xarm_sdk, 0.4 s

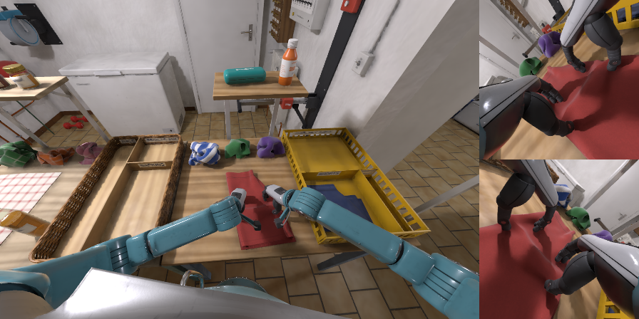R 426 -67 21, -1 4 -100, 84 53 2, 48, tips 16 18 124, 21 77 125, 4 85 125. L 395 48 21, 1 -3 -100, -100 2 -1, 51, tips 16 -16 124, 21 -77 125, 4 -87 125. Base. Head 9 49. Camera 128 11 612, 65 10 -75, 15 -99 0
right.set_servo_cartesian([426.0, -67.1, 21.3, 179.1, -2.0, 122.4])
right.set_gripper_position(428)
right.move_thumb(15.5, 17.6, 124.3)
right.move_index(21.0, 76.6, 125.3)
right.move_middle(4.3, 85.2, 125.0)
left.set_servo_cartesian([394.6, 48.3, 21.1, -179.2, -2.0, -91.1])
left.set_gripper_position(453)
left.move_thumb(15.6, -15.9, 124.3)
left.move_index(21.1, -77.2, 125.2)
left.move_middle(4.2, -87.0, 125.0)
base.move(0.0, 0.0, 0.0)
head.move(8.5, 48.6)

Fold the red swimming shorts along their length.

right.set_servo_cartesian([440.9, -76.5, 48.3, 179.8, -2.0, 129.8])
right.set_gripper_position(111)
right.move_thumb(16.3, 35.1, 120.9)
right.move_index(20.3, 63.9, 123.5)
right.move_middle(4.4, 72.2, 124.0)
left.set_servo_cartesian([403.4, 62.0, 48.1, -179.6, -2.0, -98.4])
left.set_gripper_position(124)
left.move_thumb(16.3, -35.0, 120.9)
left.move_index(20.4, -64.5, 122.9)
left.move_middle(4.3, -73.4, 123.7)
head.move(8.4, 48.6)
